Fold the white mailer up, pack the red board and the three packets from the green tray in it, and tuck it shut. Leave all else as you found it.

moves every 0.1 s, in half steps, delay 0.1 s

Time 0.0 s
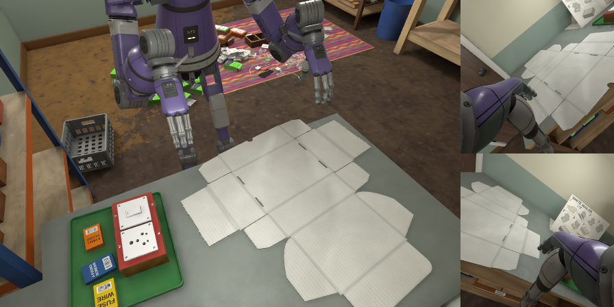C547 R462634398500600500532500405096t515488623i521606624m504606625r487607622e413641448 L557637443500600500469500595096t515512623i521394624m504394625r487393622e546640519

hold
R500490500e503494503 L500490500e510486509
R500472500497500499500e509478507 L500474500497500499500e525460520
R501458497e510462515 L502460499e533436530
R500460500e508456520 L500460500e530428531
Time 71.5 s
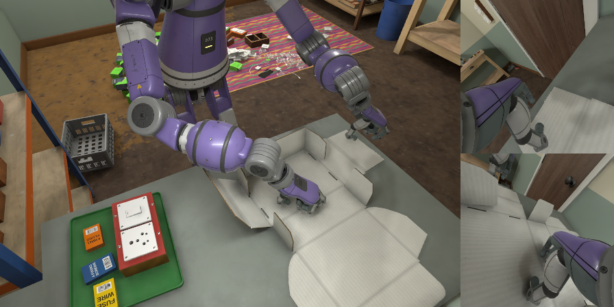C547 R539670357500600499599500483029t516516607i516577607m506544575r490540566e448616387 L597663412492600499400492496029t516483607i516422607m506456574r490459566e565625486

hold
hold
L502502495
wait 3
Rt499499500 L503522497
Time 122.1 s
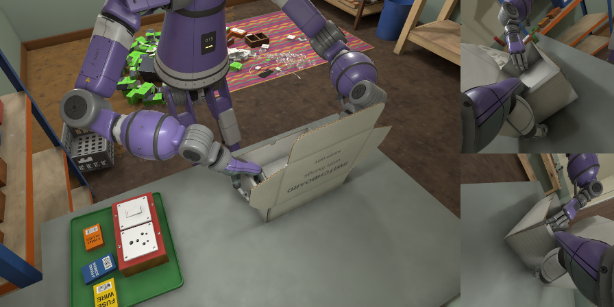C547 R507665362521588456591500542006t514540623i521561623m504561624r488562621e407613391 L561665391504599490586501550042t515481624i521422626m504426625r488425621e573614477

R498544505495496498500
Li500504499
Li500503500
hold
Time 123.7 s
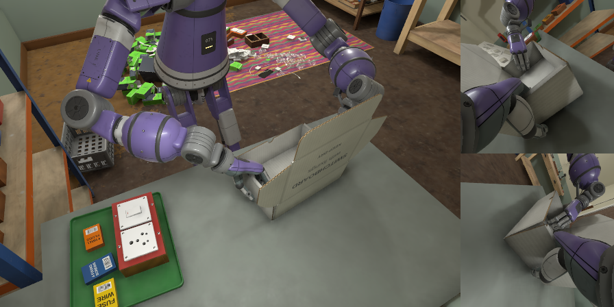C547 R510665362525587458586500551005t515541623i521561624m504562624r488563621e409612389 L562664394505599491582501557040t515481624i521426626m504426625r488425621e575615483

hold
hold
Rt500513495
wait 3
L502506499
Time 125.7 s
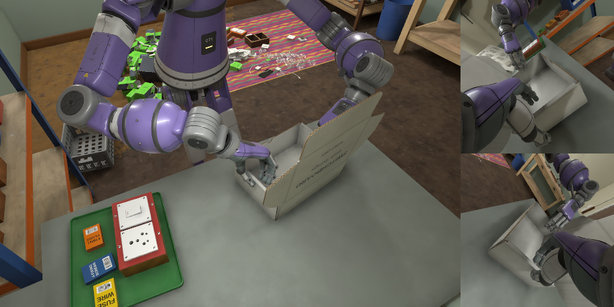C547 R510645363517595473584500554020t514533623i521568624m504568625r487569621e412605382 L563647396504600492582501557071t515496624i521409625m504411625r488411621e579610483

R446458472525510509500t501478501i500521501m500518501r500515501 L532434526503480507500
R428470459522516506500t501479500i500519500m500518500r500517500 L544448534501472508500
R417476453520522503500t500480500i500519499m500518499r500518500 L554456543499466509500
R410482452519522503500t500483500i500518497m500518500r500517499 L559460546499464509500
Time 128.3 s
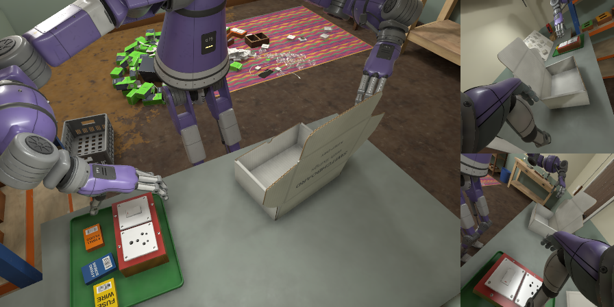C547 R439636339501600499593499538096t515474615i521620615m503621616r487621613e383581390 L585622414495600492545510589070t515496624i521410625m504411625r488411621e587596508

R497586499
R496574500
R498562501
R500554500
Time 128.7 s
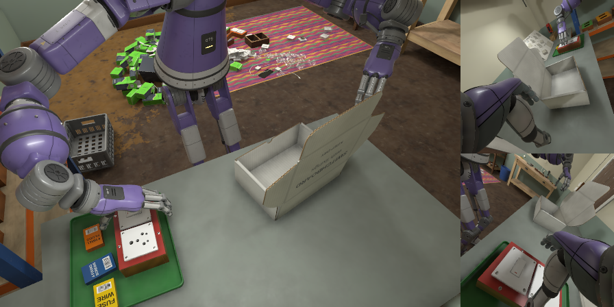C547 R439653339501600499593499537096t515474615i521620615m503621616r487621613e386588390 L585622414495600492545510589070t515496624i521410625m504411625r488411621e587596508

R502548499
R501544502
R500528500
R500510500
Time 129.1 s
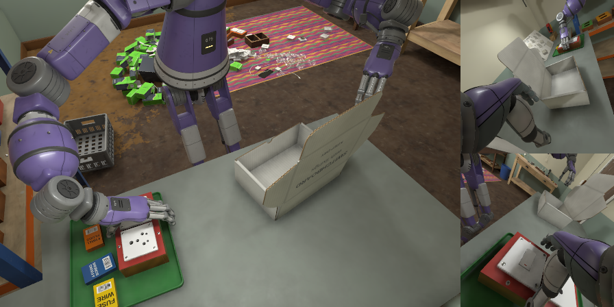C547 R439661339501600499593499537096t515474615i521620615m503621616r487621613e388593390 L585622414495600492545510589070t515496624i521410625m504411625r488411621e587596508

R500500500
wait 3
Ri500495503m501495503r500495504
hold
Ri500496503m500495503r500494504
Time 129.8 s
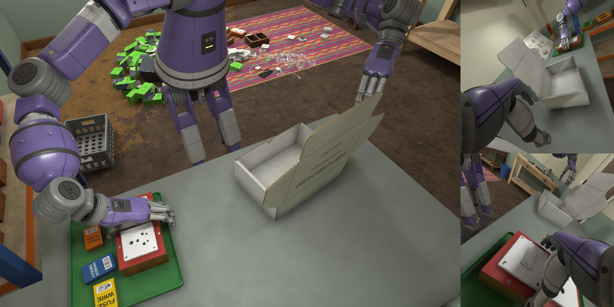C547 R439661339501600499593499537096t515474615i521618616m504619618r487619615e388593390 L585622414495600492545510589070t515496624i521410625m504411625r488411621e587596508

Ri500497503m500496503r500493504
Ri500497503m500496503r500493503
Ri500495503m500496503r500494503
Ri500492504m500495503r500495502
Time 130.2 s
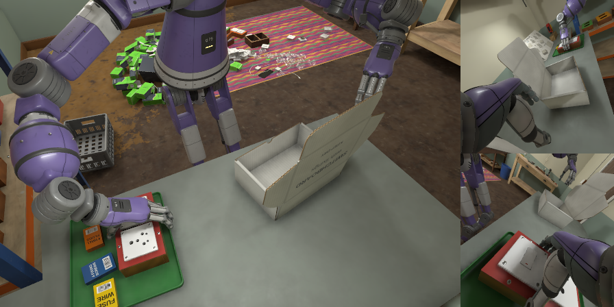C547 R439661339501600499593499537096t515474615i521614620m504613621r487610620e388593390 L585622414495600492545510589070t515496624i521410625m504411625r488411621e587596508

Ri500492504m500495503r500496502
Rm500495503r500496501
Ri500495502m500495502r500495501
Ri500495502m500495501r500495500
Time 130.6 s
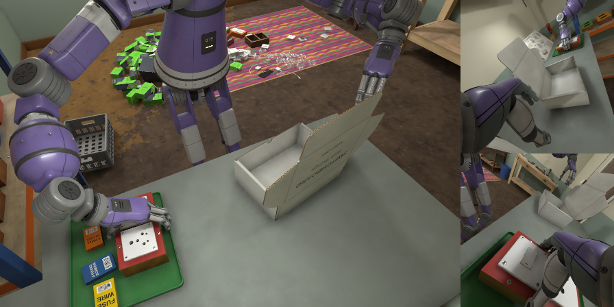C547 R439661339501600499593499537096t515473615i521606624m504607625r487605622e388593390 L585622414495600492545510589070t515496624i521410625m504411625r488411621e587596508

Ri501500500m500495500r500495500
Ri500501500m500496500r500496500
Rm500495500r500495500
Rm500495500r500495500
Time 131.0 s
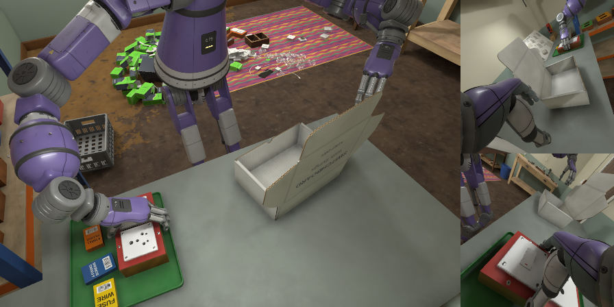C547 R439661339501600499593499537096t515473614i521606624m504601625r487599622e388593390 L585622414495600492545510589070t515496624i521410625m504411625r488411621e587596508

Rt500499500m500495500r500495500
Rt500499499i500501500m500495500r500495500
Rt500499499m500495500r500501500
Rt501499499m500495500r500501500
Rt501505503i500497501m499500500
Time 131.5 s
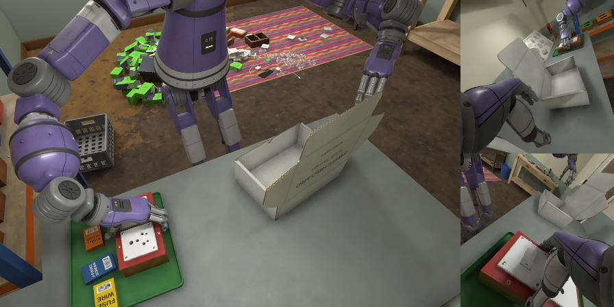C547 R439661339501600499593499537096t515468611i521606624m504595625r487596622e388593390 L585622414495600492545510589070t515496624i521410625m504411625r488411621e587596508

Rt501507504i500496501r500499500
Rt500508505m500499500
Rm500498500
Rt500505503i500498501r500499500
R497504499500500500500
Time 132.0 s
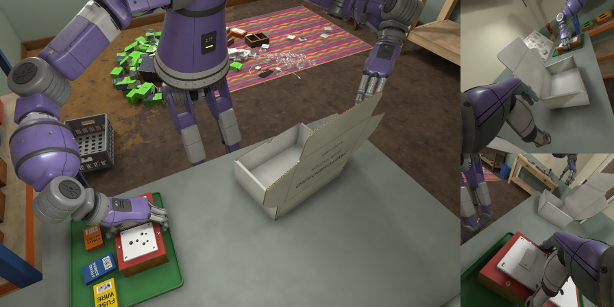C547 R439661339501600498593500537096t515471613i521603625m504595625r487595622e388593390 L585622414495600492545510589070t515496624i521410625m504411625r488411621e587596508

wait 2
R500502500t500506503i500496501m500497500r500498500
Ri500495501
Rt500508504m500496500
Rt501509505i500497501m500495500
Rt501510506r500497500
Rt501511506i500496501m500494500
Rt500511505i500494502
Rt500511505i500493502m500494500
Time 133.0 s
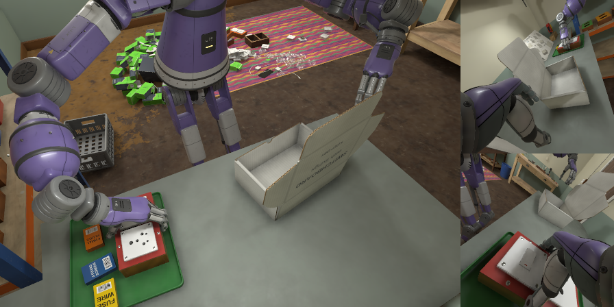C547 R439661339501600498593500537096t515473615i521601626m504595625r487595621e388592390 L585622414495600492545510589070t515496624i521410625m504411625r488411621e587596508

Rt500512506m500493500
hold
hold
hold
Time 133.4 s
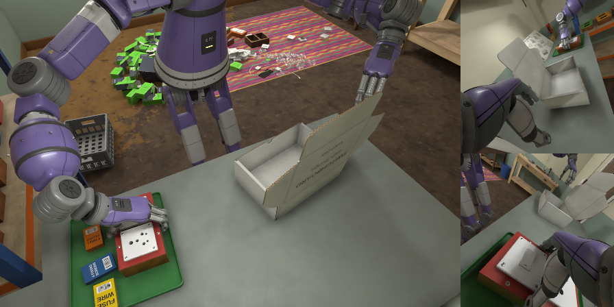C547 R439661339501600498593500537096t516475616i521601626m504594626r487595621e388592390 L585622414495600492545510589070t515496624i521410625m504411625r488411621e587596508

Ri499492502
hold
Rt499510504i499491502
hold
hold
Rt499508503m501492500r500496501
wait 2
Rt498507503i500491502m500491500r501495501
hold
Rt498508503i500490502
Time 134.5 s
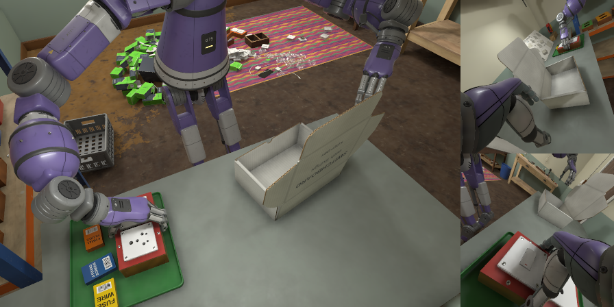C547 R439661339501600498593499537096t516477616i521600626m504594626r488594622e388593390 L585622414495600492545510589070t515496624i521410625m504411625r488411621e587596508

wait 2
Rt498510504i500489502m500489499
Rt497511504i500488502r500494500
Rt497512504m500488499
Rt497513505i500488503
hold
Rt497514505i499485503m501487499r500493501
Ri499481503
Rt498516505i499480503
hold
Rt497517505m500485499
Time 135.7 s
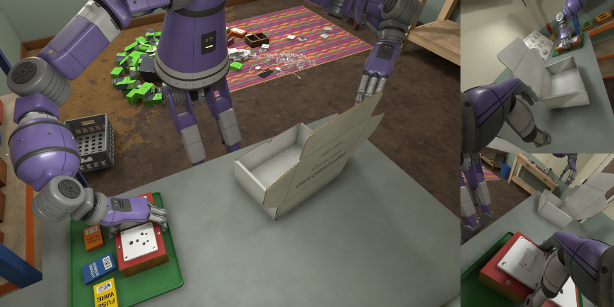C547 R439661338501600498593500537096t515478618i521599626m504595626r488595622e388592390 L585622414495600492545510589070t515496624i521410625m504411625r488411621e587596508

hold
R500494500
R500484500
R501476497e492482497
R499474498 Le503494501
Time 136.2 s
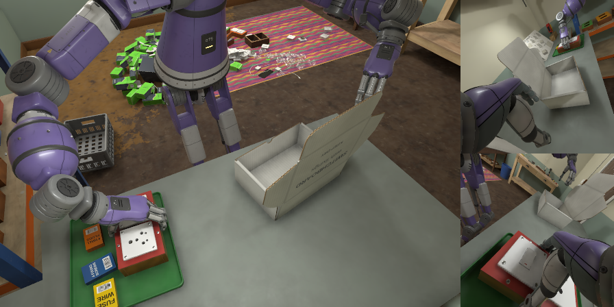C547 R439659338501600498593500537096t516480619i521599626m504595626r487595622e388592390 L585622414495600492545510589070t515496624i521410625m504411625r488411621e587597508

R500480500
Rt495515503i500481503r501492501 L502498499500498500500
hold
hold
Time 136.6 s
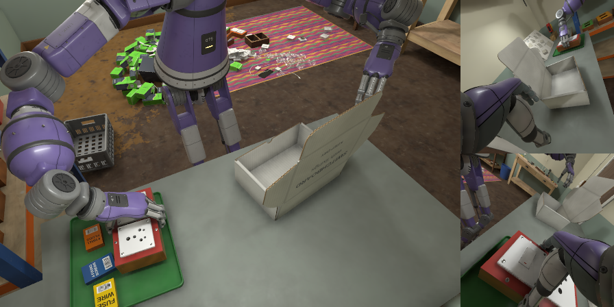C547 R439656338501600498593500537096t517482620i521600626m504595626r488595622e387589390 L585622414495600492544509589070t515496624i521410625m504411625r488411621e588596508

R500452500
R500410500
R509400501498506501500
R524420508501512502500
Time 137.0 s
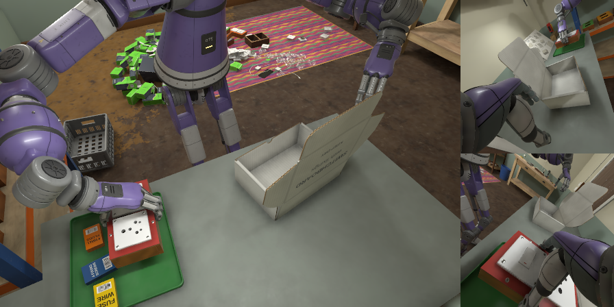C547 R439642338501600498594500535096t517483620i521600626m504595626r488595623e383583390 L585622414495600492544509589070t515496624i521410625m504411625r488411621e588596508

R544448513501522504500 L500502500
R560472517501530504500t494515503i500480503r500493500
R570488524501534504500
R577494526501538504500
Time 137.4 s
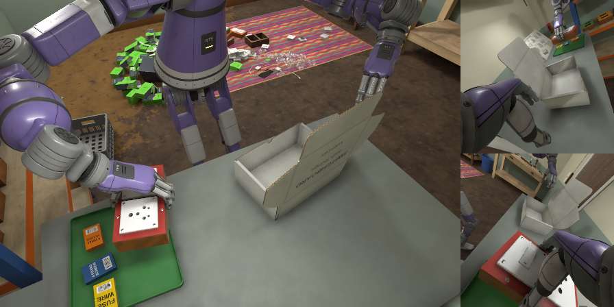C547 R451635342497600499599503516096t516482620i521600626m504595626r488595622e382580391 L585622414495600492544509589070t515496624i521410625m504411625r488411621e588596508

R577498526500538504500
R577500526500538504500
R577498528502538506500
R576496528501538504500
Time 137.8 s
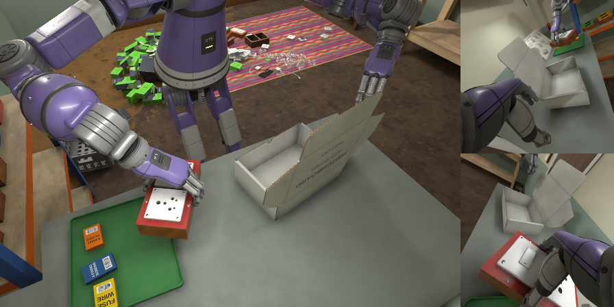C547 R467635348493600501599507488096t516482620i521600626m504595626r487595622e386584388 L585622414495600492544509589070t515496624i521410625m504411625r488411621e588596508

R577498528500538504500
R579496525500538504500
R582496528501538504500
R583498532501536502500
